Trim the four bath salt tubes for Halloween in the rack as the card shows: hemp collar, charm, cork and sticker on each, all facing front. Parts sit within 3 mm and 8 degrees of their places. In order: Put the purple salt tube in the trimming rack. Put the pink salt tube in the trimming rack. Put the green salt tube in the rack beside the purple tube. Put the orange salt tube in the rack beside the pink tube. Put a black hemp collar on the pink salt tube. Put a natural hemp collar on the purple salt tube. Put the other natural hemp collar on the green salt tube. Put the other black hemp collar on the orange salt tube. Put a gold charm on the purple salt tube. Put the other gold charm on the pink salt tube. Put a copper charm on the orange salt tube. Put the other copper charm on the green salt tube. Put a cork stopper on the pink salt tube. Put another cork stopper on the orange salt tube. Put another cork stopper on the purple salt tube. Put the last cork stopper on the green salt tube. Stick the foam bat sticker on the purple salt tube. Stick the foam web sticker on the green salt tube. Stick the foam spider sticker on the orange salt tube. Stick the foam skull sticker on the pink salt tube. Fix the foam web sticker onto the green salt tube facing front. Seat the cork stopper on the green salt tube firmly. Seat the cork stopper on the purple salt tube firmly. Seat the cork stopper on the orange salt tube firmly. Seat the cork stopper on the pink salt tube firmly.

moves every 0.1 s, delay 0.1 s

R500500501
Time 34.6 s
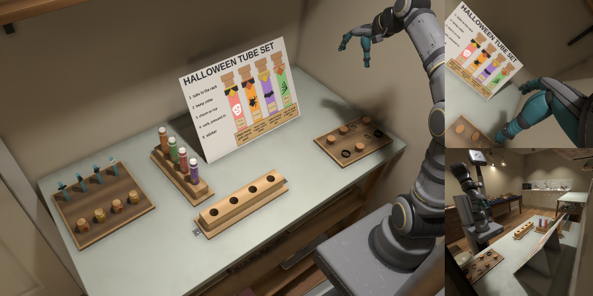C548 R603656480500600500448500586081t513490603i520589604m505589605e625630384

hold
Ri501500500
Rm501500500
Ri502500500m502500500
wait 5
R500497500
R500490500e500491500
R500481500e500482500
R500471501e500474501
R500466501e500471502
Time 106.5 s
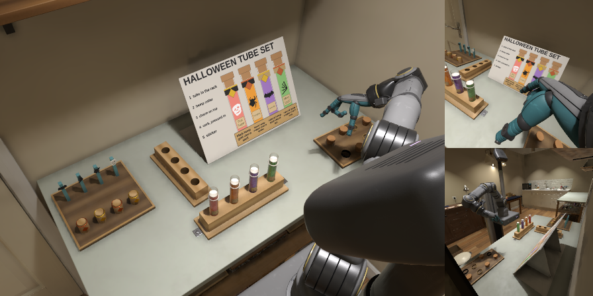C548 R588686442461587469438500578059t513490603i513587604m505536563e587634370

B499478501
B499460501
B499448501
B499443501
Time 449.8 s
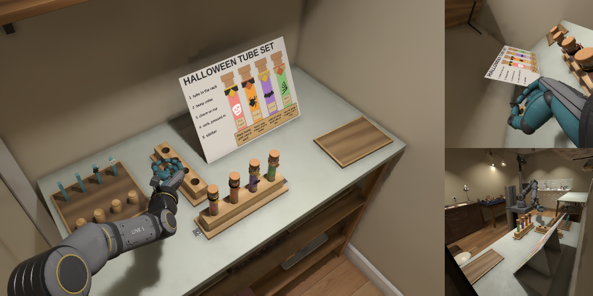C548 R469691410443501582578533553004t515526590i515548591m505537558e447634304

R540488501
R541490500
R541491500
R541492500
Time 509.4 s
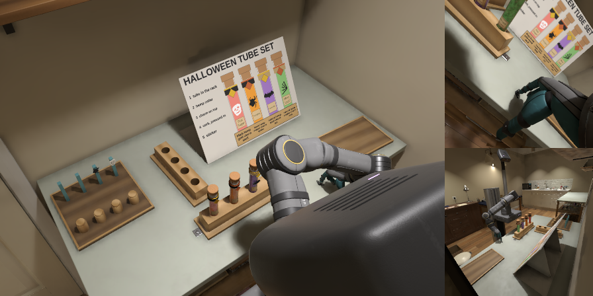C548 R592736420502600495448505585055t513493604i513585605m505536562e539655380

R497506502
hold
hold
R500501500
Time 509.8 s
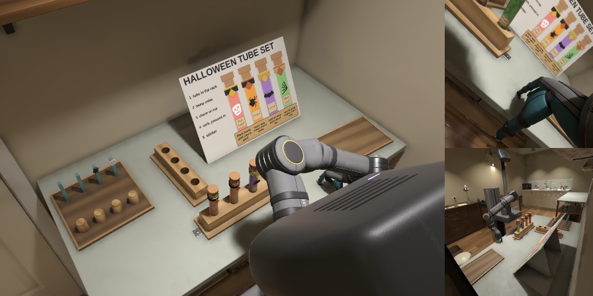C548 R591738420502600495448505585055t513493604i513585605m505536562e539656381

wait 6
R499501500
hold
hold
R500501500
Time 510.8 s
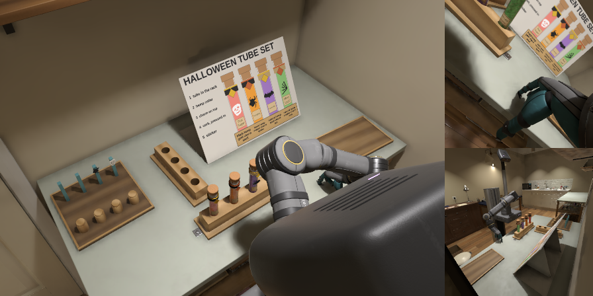C548 R591739420502600495448505585055t513493604i513585605m505536562e539656381

hold
R500501501
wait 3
R500499500
R500498500
R500497500i499500500
R500495501
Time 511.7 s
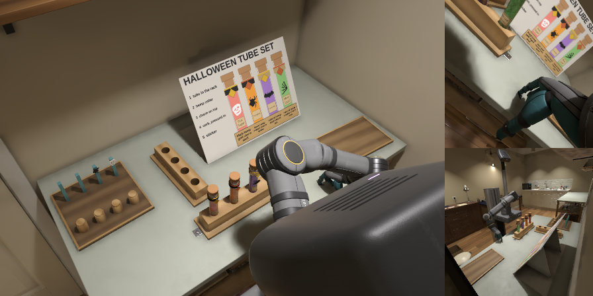C548 R591739420502600495448505585055t513493604i513585605m505536562e539656381

R499494501
R500493501
R500492501
R501493501
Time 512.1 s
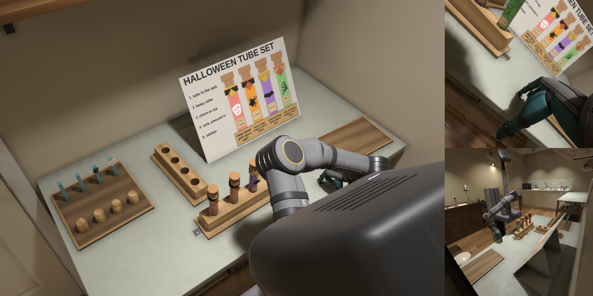C548 R591737420502600495448505585055t513493604i512585605m505536562e539656380

R501494501
Ri501500500
hold
hold
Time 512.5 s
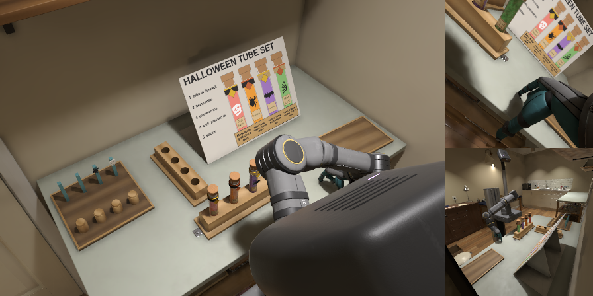C548 R592735421502600495448505585055t513493604i513585605m505536562e539655380

hold
Ri500499500
R499500500t500505499i500494498
R498500501t500508496i500488490
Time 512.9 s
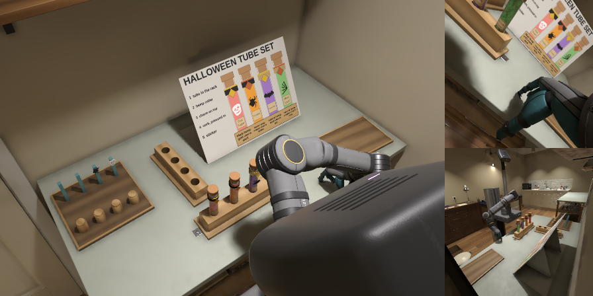C548 R592735421502600495448505585055t513493604i513585605m505536562e539655380

R497500503t500512490i500487487
R496500505t500512487i500490488
R496499507t500511489i500504503
R494499509t500511494i499508508
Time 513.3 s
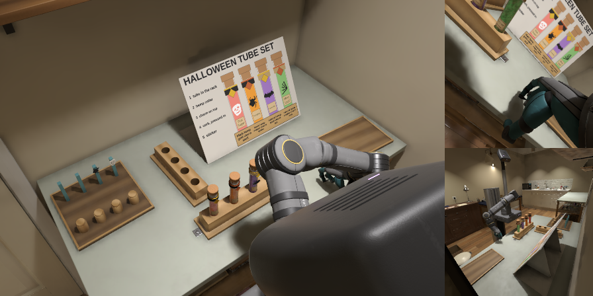C548 R591735421502600495448505585032t513508595i513569593m505536562e539655380

R493499510t501509497i500508507
R492499511t501511499
R492499512t500504500i500498499
R493499513t499499499i500493499m500500498
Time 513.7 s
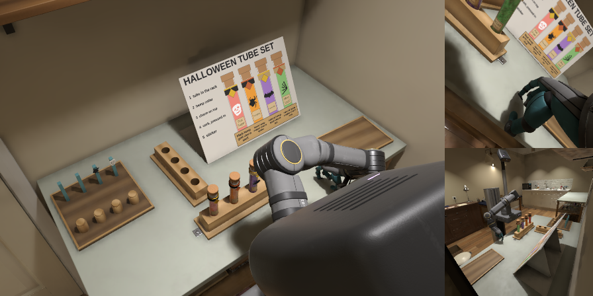C548 R589735424502600495448505585027t514517591i513577601m505536562e538655380

R493499512m500500497
R494500510
R495500508t500499500m500500497
R496500506m500500497
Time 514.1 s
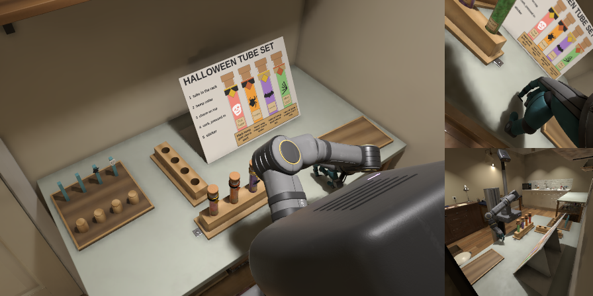C548 R587735427502600495448505585024t513517590i513571600m505536560e537655380

R497500505
Rm500500497
hold
hold
